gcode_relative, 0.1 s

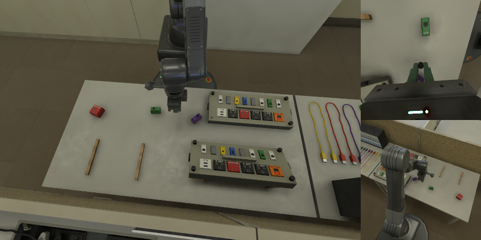R 503 11 801, 0 -1 -100, -100 -8 0, 14. Base. Camera 843 76 1430, -41 -6 -91, -10 99 -2

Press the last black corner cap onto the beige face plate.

G91 G1 X1.5 Y29.1 Z0.2 A-0.2 B0.0 C3.7 S0.0
